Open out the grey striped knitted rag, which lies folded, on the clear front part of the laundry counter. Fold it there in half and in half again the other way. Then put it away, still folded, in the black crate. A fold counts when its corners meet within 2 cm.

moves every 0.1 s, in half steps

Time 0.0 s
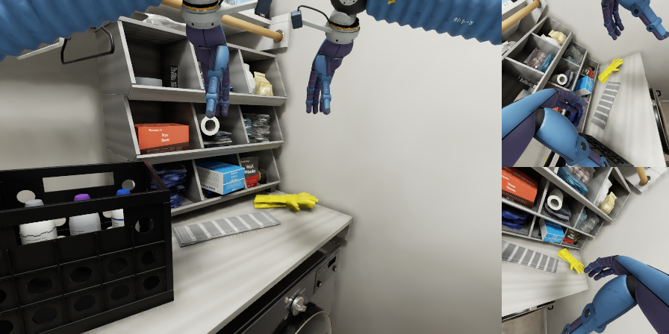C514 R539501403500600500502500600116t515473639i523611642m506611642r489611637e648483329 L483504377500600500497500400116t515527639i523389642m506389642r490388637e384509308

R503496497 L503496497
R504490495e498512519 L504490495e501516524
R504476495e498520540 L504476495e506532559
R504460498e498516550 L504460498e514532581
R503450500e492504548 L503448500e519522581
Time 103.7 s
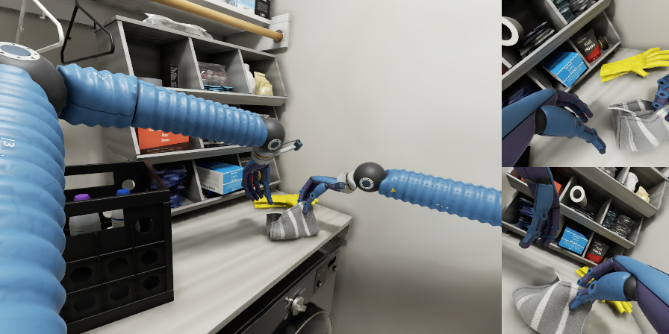C514 R549583452453587514455462581005t515525645i523546644m504545643r489543638e682555350 L514572441523597503553490416047t515489644i523428642m506428642r489428637e416498344

Rt500505500i500508498m502510498r500513500
Rt499498500i500512499m502512499r500510499
Rt499495500i500510499m501510499r500512500
Ri500507499r500509500
Ri500502500m500502500r500505500
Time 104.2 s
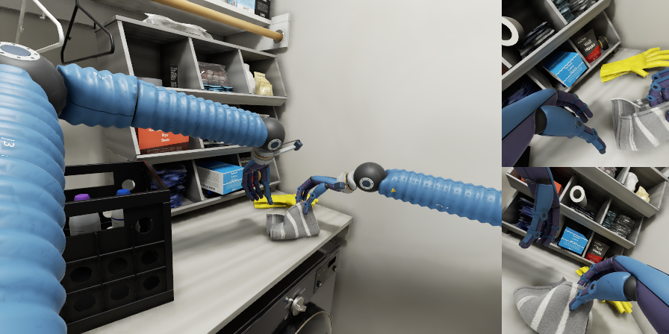C514 R549583452453587515455462581021t515524644i523560642m506560642r489560637e682555350 L514572441523597503553490416047t515489644i523428642m506428642r489428637e417498344

Ri500499500m500499500r501500500
Rt500503500r500496500
Rt500508500i499497499m500498499r500495500
R500496497t500501500i500499500m500499500r499500500
R500494497t500497500r500502500
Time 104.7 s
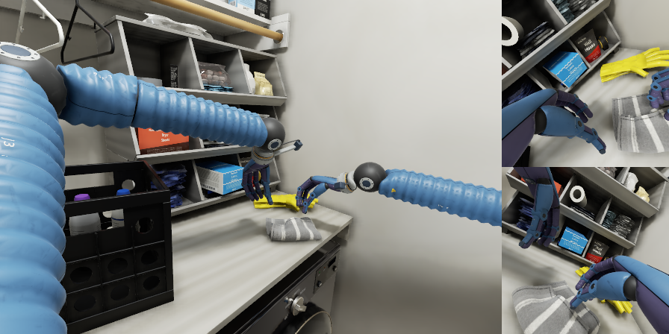C514 R549583452453587515455462581015t515528644i523558642m506559642r490557637e682555350 L514572441523597503553490416047t515489644i523428642m506428642r489428637e416498344

R500492497
R500490497t500498500
R500490497
Re495494503
hold
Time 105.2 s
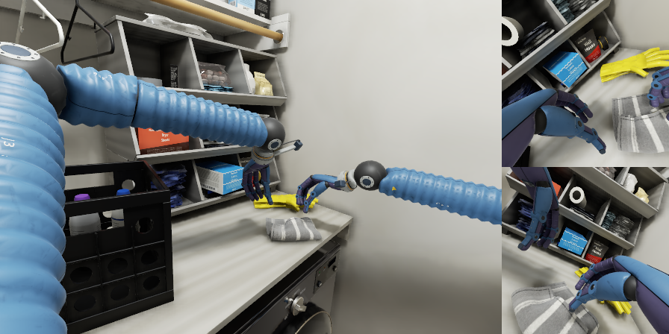C514 R549582452453587515455462581020t515524644i523559642m506559642r490560637e682554350 L514572441523597503553490416047t515489644i523428642m506428642r489428637e417498344

hold
hold
R506494515493506496500t500498500i500502500m500502500r500502500 L510498500496504499500t500502500i500498500m500498500r500498500
R515494535482514490500t500494500i500506500m500506500r500505500 L525502505491512498500t500506499i500495500m500495500r500494500
R521494559471522484500t500491500i500509500m500509500r500508500 L538506510487518497500t500507499i500494500m500493500r500493500e529516531
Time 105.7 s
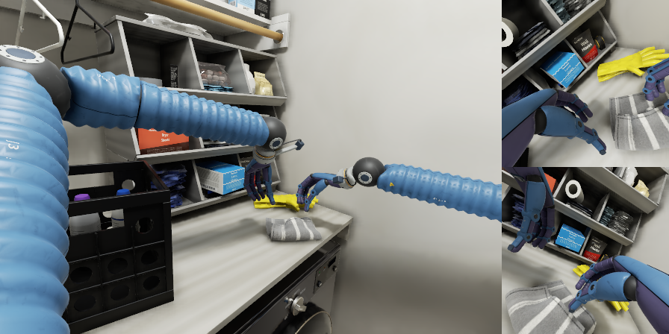C514 R550581455456589511458468585024t515522644i523561642m506561642r490562637e679551352 L517572441523597499550487414051t515491644i523425642m506426642r489425637e418499346

R526496576464526481500t500490500i500510500m500510500r500510500 L545510514484522497500m500495500e535522536
R526494581460526480500 L552512519481526498500e547528544
R525500580457524477500 L558520521480528496500e556540551
R517506574455520476500 L568522527478528498500e570546557
R511510566455516476500 L570524531478526498500e581550562
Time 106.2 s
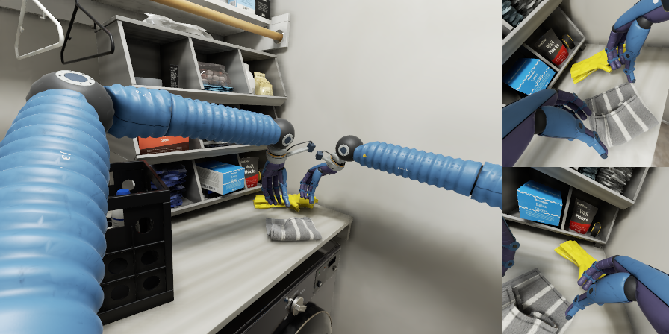C514 R558583475472595484476510597044t515512644i523571642m506571642r490572637e656541364 L531577446522595476529471409060t515496643i523421642m506421642r489420637e430506356

R506514556458510479500 L568526530480524499500e582552557
R503514547464508484500 L559522525483522499500e579550549
R502510533475506487500 L544516518487516500500e563542536
R502506517483504489500 L528508510493510499500e545534527
R502498504492500494500 L514500501e527516514
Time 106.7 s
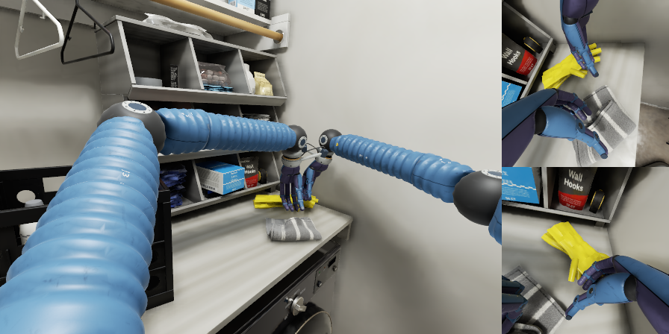C514 R559586485483589457486540590044t515512645i523571642m506571642r490572637e624541373 L544583452517590459513457411060t515496643i523421642m506421642r489420637e447515366

L505496497498502499500
L503496497500500500500
hold
hold
hold
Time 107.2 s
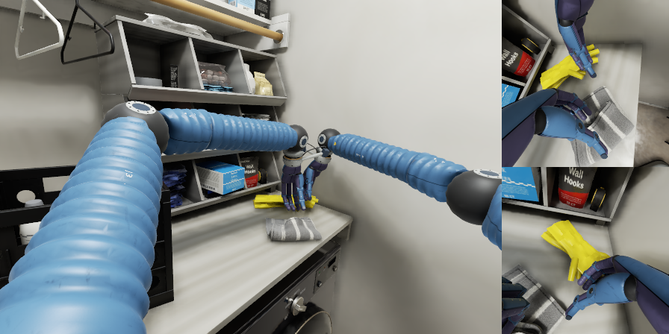C514 R559586485484589457486541590044t515512644i523571642m506571642r490572637e621541373 L545583452517590459512457411060t515496643i523421642m506421642r489420637e448515367

hold
R501496496
L501496498
hold
hold
hold
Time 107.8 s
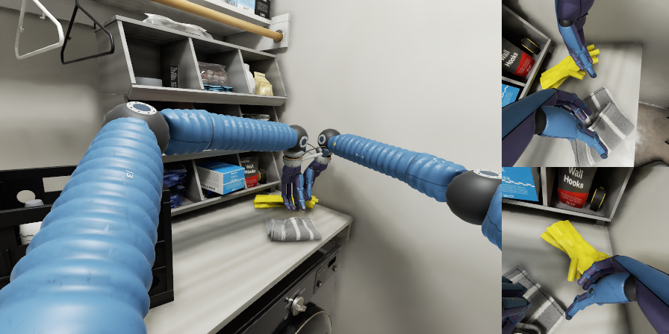C514 R559586485484589457486541590044t515512644i523571642m506571642r490572637e621541374 L545583452517590459512457411060t515496643i523421642m506421642r489420637e448515367

Le513500503
Le520482498
Le528466494
L501494496e532462493
Le528472494
